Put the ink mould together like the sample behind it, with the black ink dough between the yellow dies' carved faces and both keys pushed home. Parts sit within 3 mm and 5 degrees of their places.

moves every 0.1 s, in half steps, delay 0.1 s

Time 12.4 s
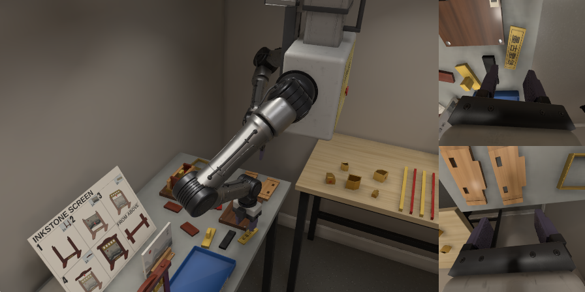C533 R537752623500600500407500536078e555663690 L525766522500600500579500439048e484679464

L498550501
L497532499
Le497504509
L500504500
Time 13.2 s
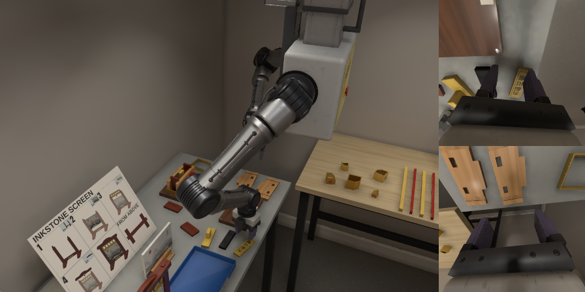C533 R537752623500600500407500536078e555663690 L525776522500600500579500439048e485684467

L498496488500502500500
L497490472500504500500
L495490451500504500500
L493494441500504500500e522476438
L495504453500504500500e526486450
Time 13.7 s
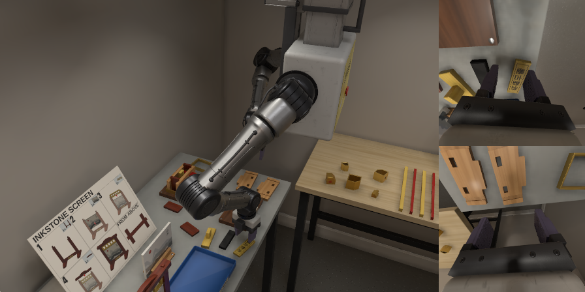C533 R537752623500600500407500536078e555663690 L525774517500600500578500437048e486681463

L498512473
R501500502 L498510492
hold
hold
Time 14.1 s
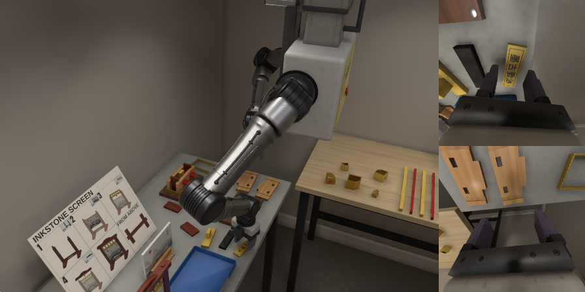C533 R537752623500600500407500536078e555663690 L524776510500600500576500436048e489679456

hold
hold
L501512502
L501524502
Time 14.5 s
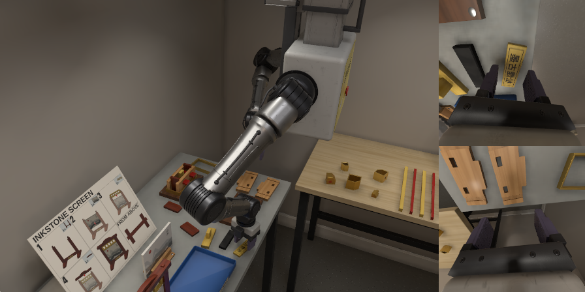C533 R537752623500600500407500536078e555663690 L524775510500600500577500436048e489679456

L501530502
L500526500500502500460
L500514500500502500460
L499504498500500500460
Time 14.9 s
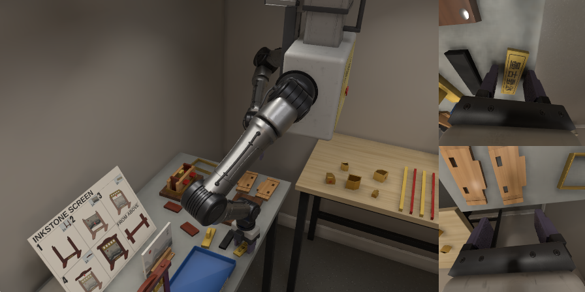C533 R537752623500600500407500536078e555663690 L524781510500600500576500435048e490682458

hold
L500500500500500500460
L500500500500500500467
hold
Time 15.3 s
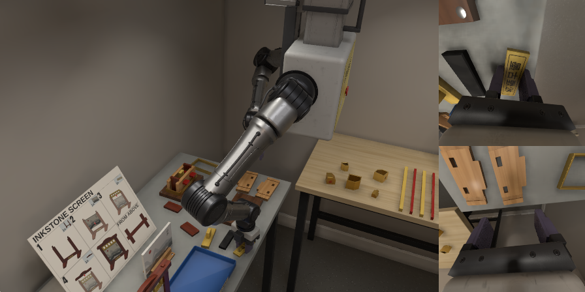C533 R537752622500600500407500536078e555663690 L524781510500600500576500435030e490682458

hold
L500498500
L501488502
L501472510500498500500
L500460538500494500500
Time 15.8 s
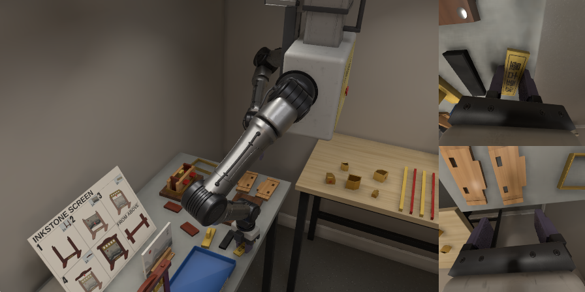C533 R537752623500600500407500536078e555663690 L524780510500600500576500435029e490681458

L498456570500490500500
L498462602500486500500e477524564
L496472617500484500500
L497482625500482500500
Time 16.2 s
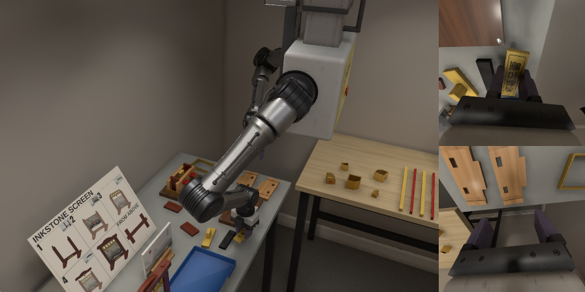C533 R537752622500600500407500536078e555663690 L524772523500600500580500441029e487683464

L498490623500482500500
L500500616500482500500
L499506606500484500500e502532590
L499514580500488500500e505524572
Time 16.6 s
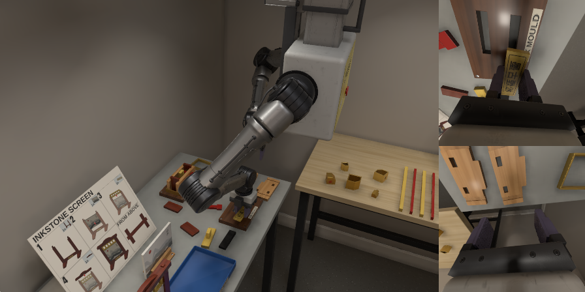C533 R537752623500600500407500536078e555663690 L523770548500600500587500451029e485691483

L497520554501492502500
L499524523
L499520504
L499512498
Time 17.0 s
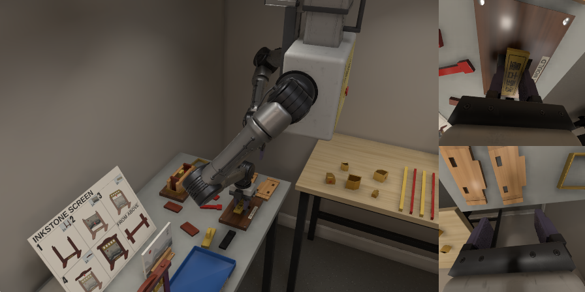C533 R537752623500600500407500536078e555663690 L523774561499600500590500457029e487696494

hold
hold
hold
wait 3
L502504499501500497500
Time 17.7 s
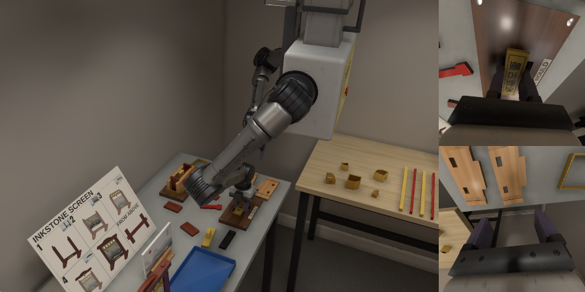C533 R537752623500600500407500536078e555663690 L523775560499600500590501457029e488696494

L502508499
L502508499
L500506500
L500504500
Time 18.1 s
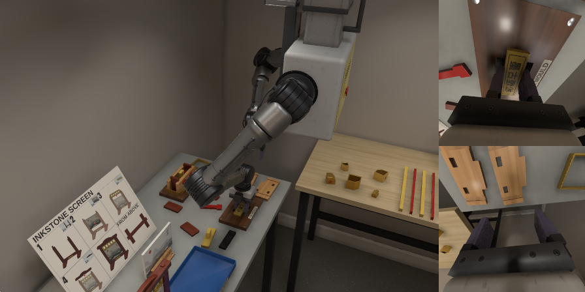C533 R537752622500600500407500536078e555663690 L523776560501600500590500457029e488697494

hold
L500502500
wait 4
L500502500500500500512
hold
hold
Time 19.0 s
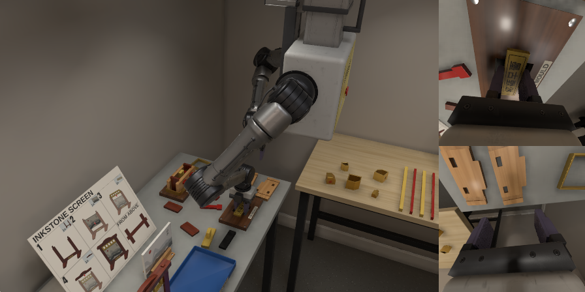C533 R537752622500600500407500536078e555663690 L523777560500600500590500457029e488697494

hold
hold
hold
L500492500499500498506
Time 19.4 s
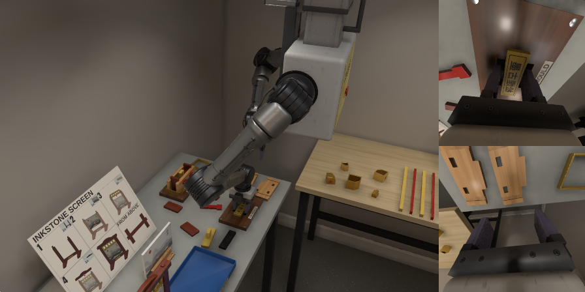C533 R537752623500600500407500536078e555663690 L523777560500600500590500457040e488697494

L500478500
L496464489
L489452466
L473464431
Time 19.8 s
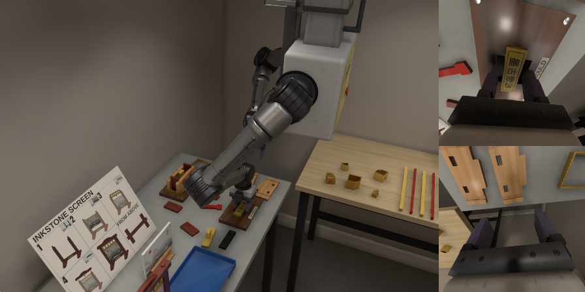C533 R537752623500600500407500536078e555663690 L523773559500600500590500457046e487696493

L464486402
L458498385500502500500e487446397
L456506378e494442399
L459512389
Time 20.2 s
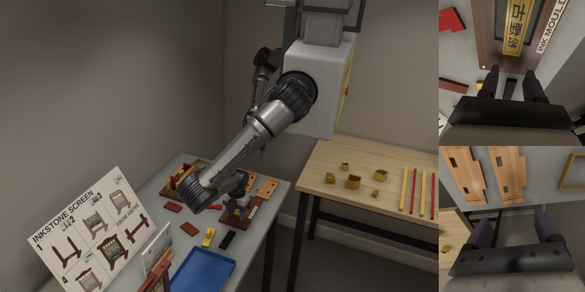C533 R537752622500600500407500536078e555663690 L515770539500600500590500456046e484687476

L467516406
L475518430
L484518457
L491514480
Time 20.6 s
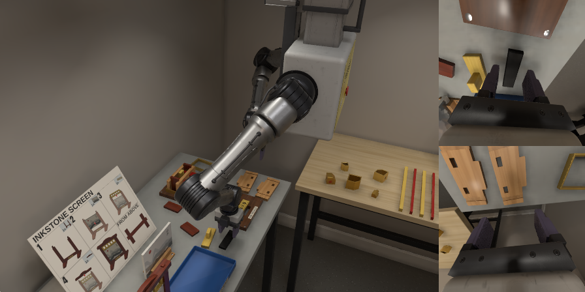C533 R537752622500600500407500536078e555663690 L509773521501600500590500456046e485678460

L498508494
hold
hold
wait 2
L500514500500502500500
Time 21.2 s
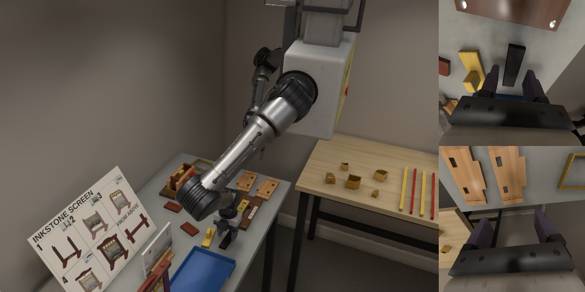C533 R537752623500600500407500536078e555663690 L508775519500600500590500456046e486678459

L498526501
L500530500
L500526500
L499516498
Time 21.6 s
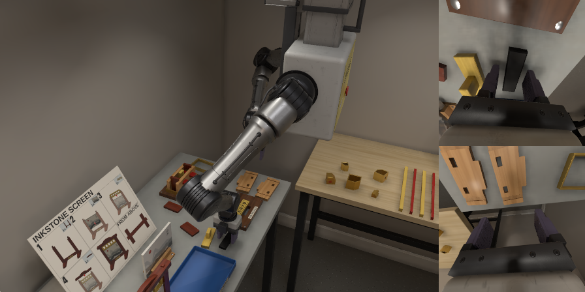C533 R537752623500600500407500536078e555663690 L508779519501600500590500456046e487680460

hold
hold
L500500500501500502477
hold
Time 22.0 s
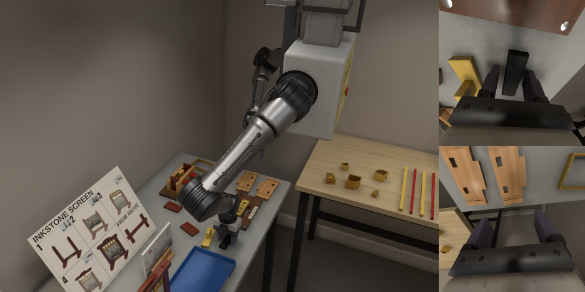C533 R537752623500600500407500536078e555663690 L508781519500600500590500456046e487681461

hold
hold
hold
hold
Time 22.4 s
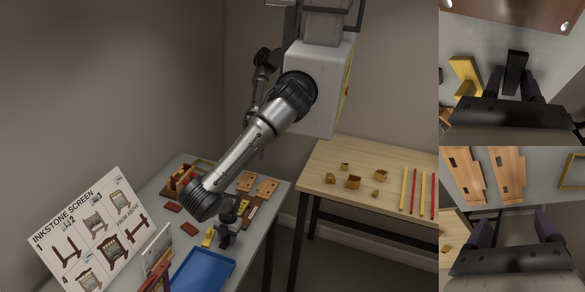C533 R537752623500600500407500536078e555663690 L508781519500600500590500456032e487681461

hold
hold
R500502500 L500498500500500500495
R500512500 L501488502
R499528498 L502474508
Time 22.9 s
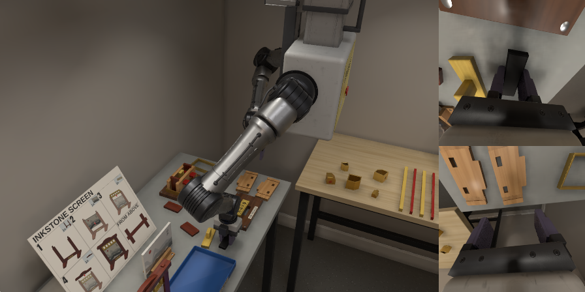C533 R537753623500600500407500536078e555663690 L508781519500600500590500456027e487681461

R497554499 L509460529
R497576499 L519452553e482502529
R498580501 L531454580
R500570500502500499500 L537464599499498498500
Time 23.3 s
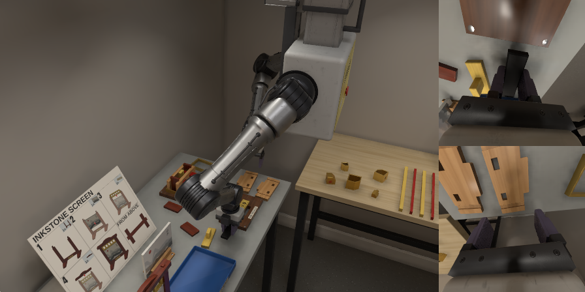C533 R537765622500600500407500536078e554669687 L511772527500600500590501456027e485680462

R500550500 L540476609
R500532500 L539484607
L535494600
R500504500 L531502587e507534586
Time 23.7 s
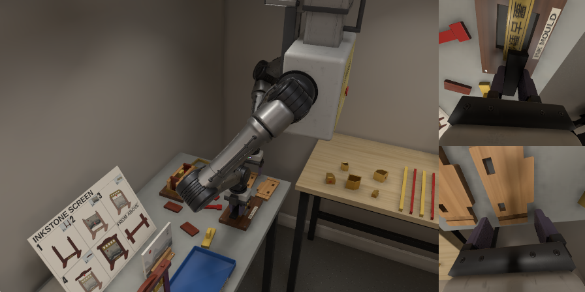C533 R537775622501600500407500536078e554676683 L519767549500600500590500456027e484688479

L524512561501498502500e509526566
L515520539
L508522516500500500500
L501518504
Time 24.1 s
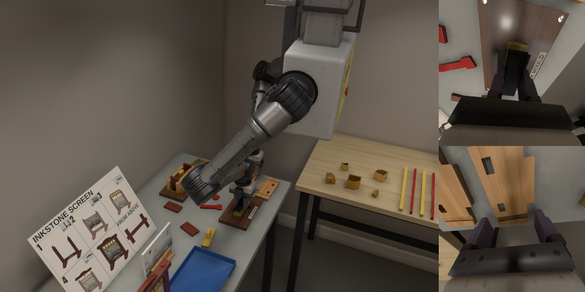C533 R537775622500600500407500536078e554676682 L523770560500600500590500457027e486694493

hold
hold
L500500500
hold
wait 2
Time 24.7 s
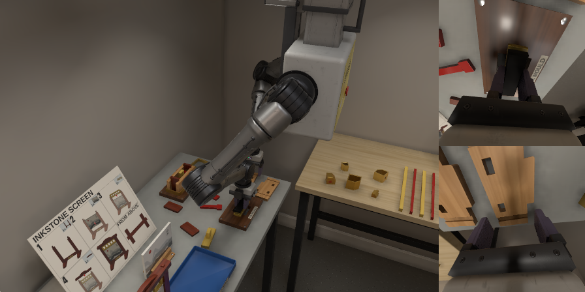C533 R537775622500600500407500536078e554676682 L523772560500600500590500457027e487695494

hold
L500504500
L500508500500498500500
L500510500
L500508500
hold
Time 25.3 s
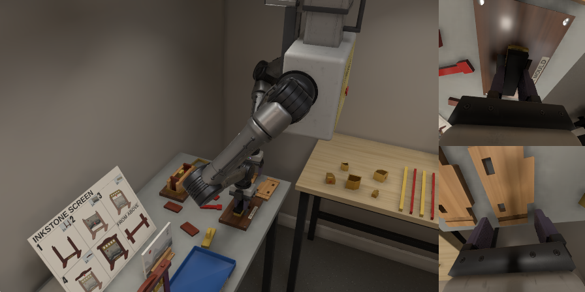C533 R537775622500600500407500536078e554676682 L523773560500600500591500458027e487696494

hold
hold
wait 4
R500514500 L500502500500500500512
R500528500499500503500
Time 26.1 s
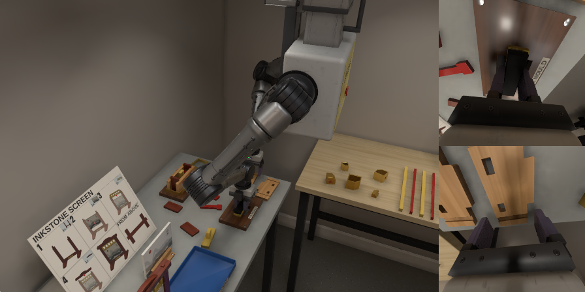C533 R537775622500600500407500536078e554676682 L523774560500600500591500458027e487696494

R499532498
R500528500500500500460e494512487
R498516501500500500460
R498506501500500500460
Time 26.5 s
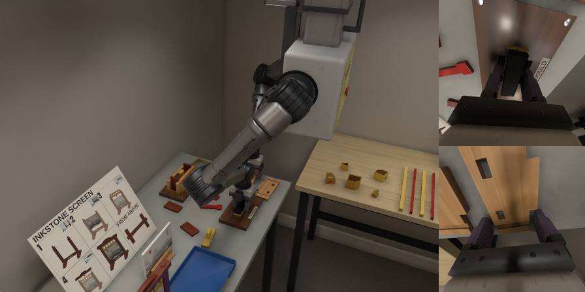C533 R537780622500600500407500536078e554679680 L523774560500600500591500458039e487696494

hold
R502500499500500500460
R500500500500500500460
R500498500500500500490 L500498500500500500491
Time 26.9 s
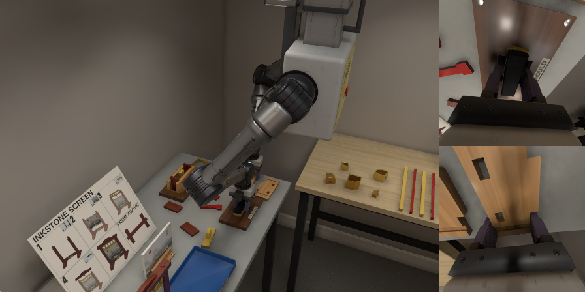C533 R537781622500600500407500536060e554679680 L523774560500600500591500458039e487696494

R499486498500500500490 L500486500
R498468494497502499490 L500468500501500502500
R493444473491506490500 L500444500511506513500
R491426446485510480500 L501426497521512527500
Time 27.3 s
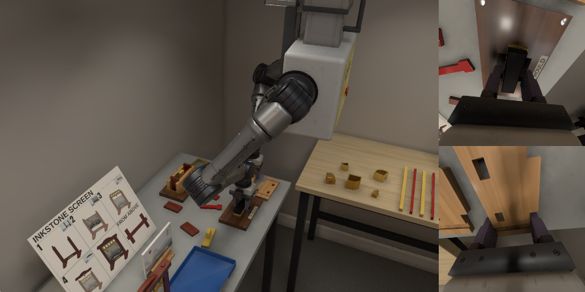C533 R537778622500600500407500537060e554678681 L523771560499600500591501458038e487695493

R486420418478514471500 L502414493530516539500
R485426402474518466500e446480476 L502410493532518546500
R483432396472520461500 L504410494534520552500
R482436394474518458500 L505414496532518553500e502498493
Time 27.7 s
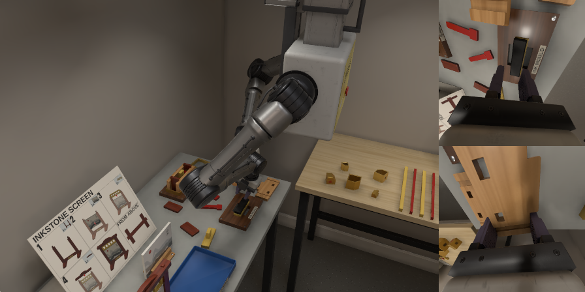C533 R534763607517597485413522544060e546673679 L524754559476595520582531451030e485692488

R482440392475518456500 L504426494528514546500e502502499
R482444394476518458500 L503440497521512539500e512510492
R484454406479516463500 L501464497514508529500e520514483
R487462422483512468500 L503480497508504518500e520512483
